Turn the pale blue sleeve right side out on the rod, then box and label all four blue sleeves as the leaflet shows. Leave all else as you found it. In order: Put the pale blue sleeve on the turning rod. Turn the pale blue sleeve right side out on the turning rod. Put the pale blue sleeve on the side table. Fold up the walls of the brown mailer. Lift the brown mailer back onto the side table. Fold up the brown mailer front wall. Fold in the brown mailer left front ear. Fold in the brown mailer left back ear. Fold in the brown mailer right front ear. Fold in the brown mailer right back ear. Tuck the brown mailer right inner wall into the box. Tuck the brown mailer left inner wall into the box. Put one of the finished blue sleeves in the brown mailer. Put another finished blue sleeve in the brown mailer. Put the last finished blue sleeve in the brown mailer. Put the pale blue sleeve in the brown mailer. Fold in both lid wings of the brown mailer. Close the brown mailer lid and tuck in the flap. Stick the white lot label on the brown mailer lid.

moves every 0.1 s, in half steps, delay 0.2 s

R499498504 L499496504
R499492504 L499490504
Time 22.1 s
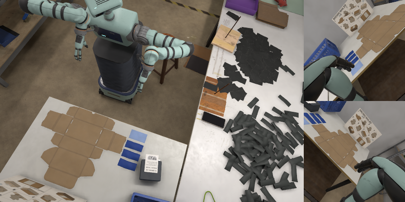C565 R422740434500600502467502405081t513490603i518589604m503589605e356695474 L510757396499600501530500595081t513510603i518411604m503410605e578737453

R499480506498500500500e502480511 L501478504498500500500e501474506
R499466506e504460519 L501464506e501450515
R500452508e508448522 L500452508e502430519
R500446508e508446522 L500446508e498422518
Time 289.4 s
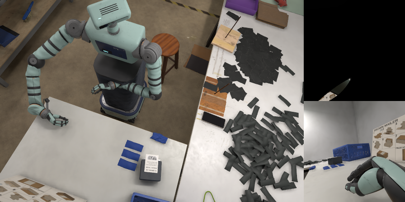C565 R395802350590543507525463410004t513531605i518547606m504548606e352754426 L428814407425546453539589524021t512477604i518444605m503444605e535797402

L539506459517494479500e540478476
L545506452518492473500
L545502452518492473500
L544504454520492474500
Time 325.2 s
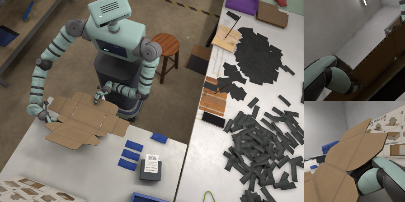C565 R393803343589546500516469406004t513531605i518547606m504548606e357766431 L433811385463527411510596525000t512468604i516458604m504457605e512794399

R509478516470480506500
R511480517470480506500
R511484517470480508500
R513486517470482508500 Li500510496m500514492
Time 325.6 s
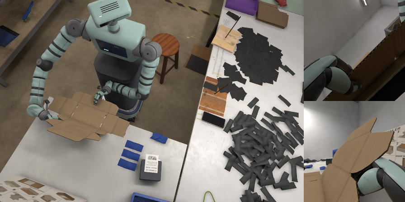C565 R394800346587549502528453417004t513531605i518547606m504548606e358766430 L433812385463527411510596525000t512468604i517458604m504457605e512794399

R515486515470482508500
R516488514469484510500
R516488512469486512500 Li498508496
R517488514468488514500
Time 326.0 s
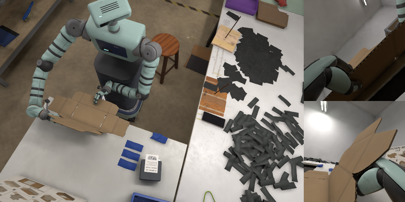C565 R397798349583556501543436437004t512531605i518547606m504548606e359765428 L433811385463527411510596525000t512468604i519458604m504457605e512794399

R519490516468488514500
R517492514471490512500 Li500510495
R510494508482494506500i500500499
hold
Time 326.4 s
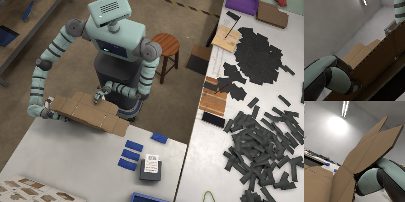C565 R400797352577563493555428457003t513531605i518547606m504548606e357765430 L433812385463527411510596525000t512468604i517458604m504457605e512794399

R503496503 Li498507497m501514491
Ri500501500
R505496503500500502500
R521494508500502510500i500501501
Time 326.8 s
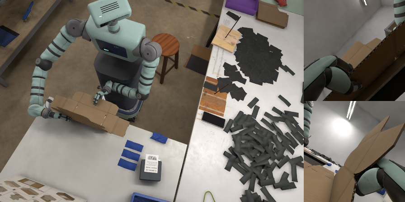C565 R400797352577563493556427460003t513531605i518547605m504548606e357765430 L433812385463527411510596525000t512468604i518457604m503457605e512794399

R538492514501504516500 Li499509496
R545492518502506521500i500501501
R547494520501508523500
R544498526499508524500
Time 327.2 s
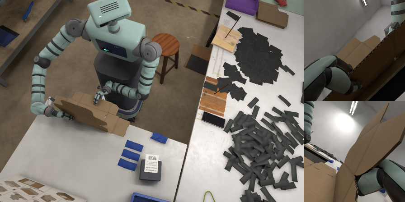C565 R406797354569572491562434458004t512531605i518548606m504548606e353763435 L433812385463527411510596525000t511468604i519458604m503457605e512794399

R541502529500508529500 Li498508496m502515490
R537510530502508531500t503499500
R532516531500508531500t504499501
R529524529500508531500t505497501
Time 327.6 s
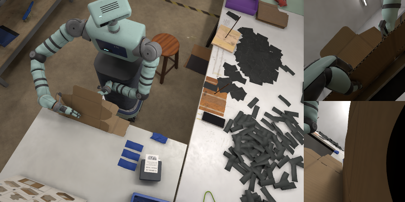C565 R414799359552585487572449453001t510534603i518548606m504548606e347758439 L433811385463526411510596524000t511468604i517457604m503457605e512794399

R530532525503510533500t505494502
R532540521505512536500t507492503e499444465
R530550523504510531500t508493503i501500500e509446457 Lt506474488i499512494m501510496
R522552521504506519500t509493503
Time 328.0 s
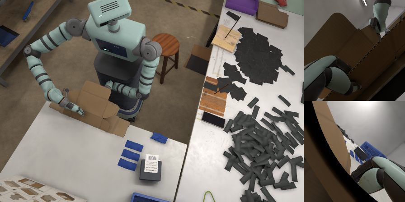C565 R418802363530594483579465449000t508535603i516547605m504548606e344747437 L434811386463527411510596525000t510468604i517458604m504458604e513794400

R498498498501498496500t511492503i502502501e501514506 L501500496500500500500
Rt512492502e499530512
Rt512491502i502500500 L498500498i496509495
Ri500499500
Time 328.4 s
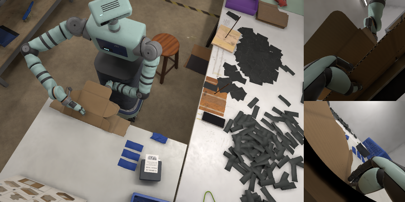C565 R418801363528594482580467449003t512533604i518548606m504548606e344744436 L434811386464526411510597524000t510469604i521460603m501459605e513794400

hold
R505506503500502500500t509492502
hold
Rt509492502
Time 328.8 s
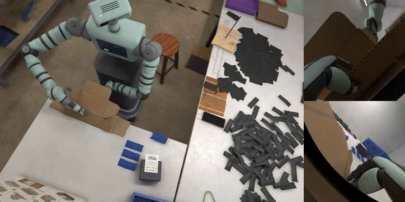C565 R418801362527595482580468449003t513532604i518547606m504548606e344744435 L434811386464526410510597524000t511469605i522460603m502459605e513794400

hold
hold
hold
Rt508492502
